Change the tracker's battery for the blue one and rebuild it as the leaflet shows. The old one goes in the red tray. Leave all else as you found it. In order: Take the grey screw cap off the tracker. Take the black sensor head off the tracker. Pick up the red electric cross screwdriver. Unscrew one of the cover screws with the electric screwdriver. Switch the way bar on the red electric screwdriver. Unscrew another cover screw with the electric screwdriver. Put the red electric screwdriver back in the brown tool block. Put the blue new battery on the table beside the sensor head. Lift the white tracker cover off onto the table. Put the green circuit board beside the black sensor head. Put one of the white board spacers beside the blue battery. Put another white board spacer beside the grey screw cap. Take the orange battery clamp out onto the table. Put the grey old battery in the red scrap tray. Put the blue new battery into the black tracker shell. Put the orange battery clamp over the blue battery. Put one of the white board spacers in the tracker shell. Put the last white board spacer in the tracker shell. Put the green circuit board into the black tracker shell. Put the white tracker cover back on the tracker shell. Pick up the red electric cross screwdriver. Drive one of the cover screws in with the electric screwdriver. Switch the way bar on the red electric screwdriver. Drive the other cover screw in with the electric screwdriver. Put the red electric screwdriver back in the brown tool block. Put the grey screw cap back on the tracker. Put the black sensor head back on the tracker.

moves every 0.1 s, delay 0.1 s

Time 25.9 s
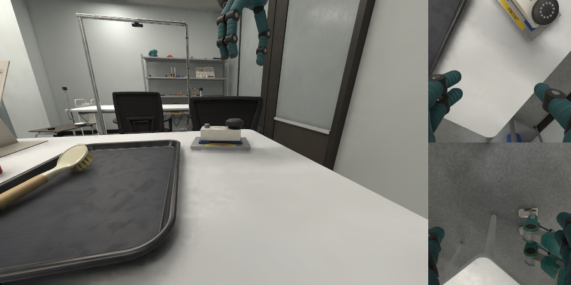C518 R617490226500600499453500412126t500425646i512574647m488574647e603435153 L514481347500600500571500570087t500551646i512447647m488447647e443438330 E524517

L486505518500485500500t500504499i500499499m500499499
L486505520500485500500t500503499
L486506520500485500500i500500499m500500499
L486506520500485500500t500499500i500501500m500501500
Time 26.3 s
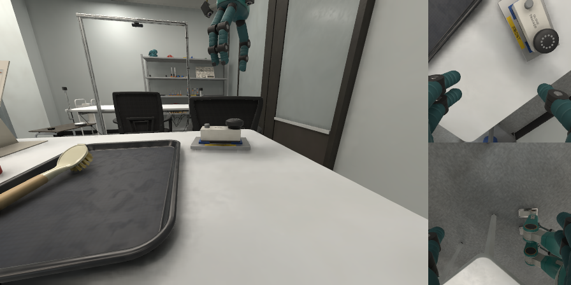C517 R621487223500600499453500412126t500425646i512574647m488574647e607433150 L511481353500600499553500585089t500553645i512447646m488447646e442437328 E524517

L486505519501485500500t500494500i500504500m500504500
L486505519501485501500t500497500
L485506519500485501500t500492500i500507500m500507500
L485506520500485500500t500501500i500503500m500503500
